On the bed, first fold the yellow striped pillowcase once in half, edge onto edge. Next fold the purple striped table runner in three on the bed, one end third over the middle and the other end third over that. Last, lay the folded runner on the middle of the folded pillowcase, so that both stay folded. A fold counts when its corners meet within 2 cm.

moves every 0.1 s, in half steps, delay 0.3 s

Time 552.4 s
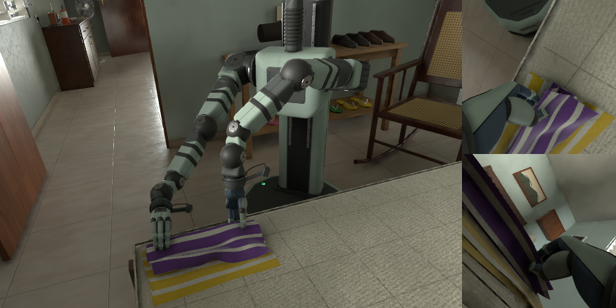C527 R444648414506561421518422440001t515531604i518546605m503542607r490538602e468610520 L495648428509562422515422440001t512467604i518454605m505454605r489455603e540557479

hold
hold
hold
hold
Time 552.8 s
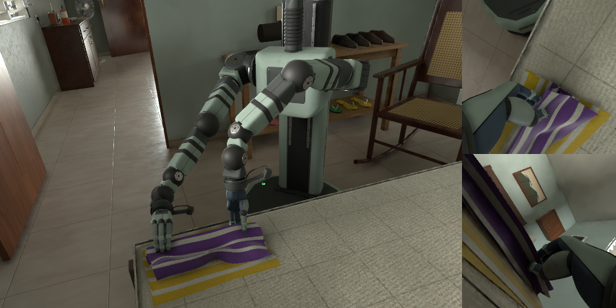C527 R445648412506561421518422441000t515531604i518546605m503542607r490539602e470606516 L496648427508562422515422440001t513467604i518454605m505454605r489456603e541558478

hold
R498488500502502500500e461518535 L506490502504500500500
R498476502506504500500 L506478504506500502500
R497470510506504500500 L504474504506500502500
R497468512504504502500 L504474504506502502500
R499470508506504502500 L504474504506502502500
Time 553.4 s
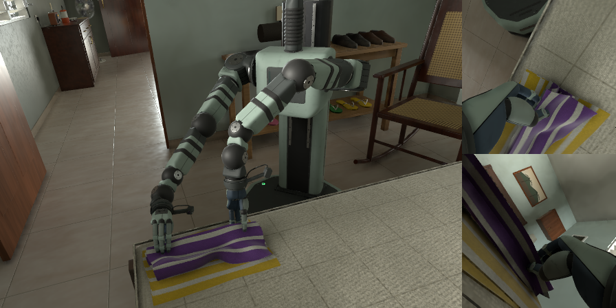C527 R445647411506562422518423439000t515531604i518546605m503542607r490539602e467607519 L496647427508563423515423438001t512467604i518454605m505454605r489456603e541557478

R498464504506504502500 L506468500506500502500
R500444498508506501500 L508450493510500501500
R503428490508510503500 L511432483510502503500
R508426479506512504500 L514430469506502504500
